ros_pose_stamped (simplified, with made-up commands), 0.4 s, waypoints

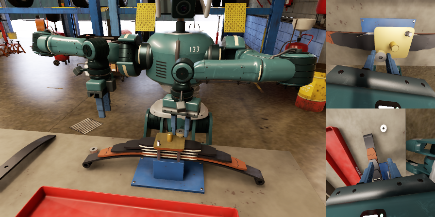R 336 -228 215, 0 0 -100, -100 -2 0, 40. L 353 34 165, 0 0 -100, -20 -98 0, 30. Base. Camera 934 64 540, -88 -13 -45, -15 99 0
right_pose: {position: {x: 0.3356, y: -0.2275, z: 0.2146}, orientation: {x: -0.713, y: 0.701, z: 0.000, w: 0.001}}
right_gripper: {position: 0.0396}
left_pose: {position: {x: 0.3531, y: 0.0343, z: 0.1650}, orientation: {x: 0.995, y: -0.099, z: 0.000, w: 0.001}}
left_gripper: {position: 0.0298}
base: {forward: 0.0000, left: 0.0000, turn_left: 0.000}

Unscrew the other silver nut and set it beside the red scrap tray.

right_pose: {position: {x: 0.3354, y: -0.2277, z: 0.2142}, orientation: {x: -0.713, y: 0.701, z: 0.000, w: 0.001}}
left_pose: {position: {x: 0.3523, y: 0.0339, z: 0.1647}, orientation: {x: 0.936, y: 0.351, z: 0.001, w: 0.001}}
left_gripper: {position: 0.0181}
base: {forward: -0.0002, left: -0.0002, turn_left: 0.000}
